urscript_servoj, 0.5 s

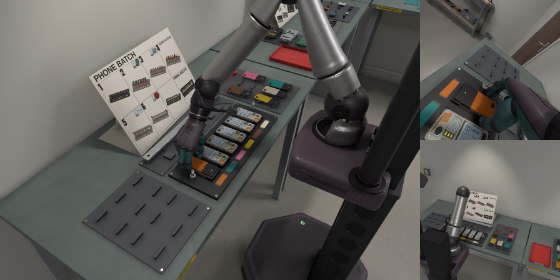R joints 0 37 24 111 46 32 -110, 412 249 23, -4 1 -100, 0 100 1, 49, tips 15 15 125, 24 78 125, 7 78 125, -10 39 63, -21 39 57. Torso joints 680. Camera 5 819 737, 39 -64 -67, -85 -52 0
servoj([0.0062, 0.6460, 0.4229, 1.9408, 0.7959, 0.5516, -1.9213])
rq_move(126)
set_thumb([0.015, 0.015, 0.125])
set_index([0.024, 0.078, 0.125])
set_middle([0.007, 0.078, 0.125])
set_ring([-0.010, 0.039, 0.063])
set_little([-0.021, 0.039, 0.057])
set_torso([0.680])

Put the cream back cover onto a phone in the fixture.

servoj([0.0006, 0.5953, 0.4158, 1.9428, 0.7816, 0.5896, -1.8793])
rq_move(125)
set_thumb([0.015, 0.014, 0.125])
set_index([0.024, 0.079, 0.126])
set_ring([-0.010, 0.040, 0.066])
set_little([-0.022, 0.039, 0.060])
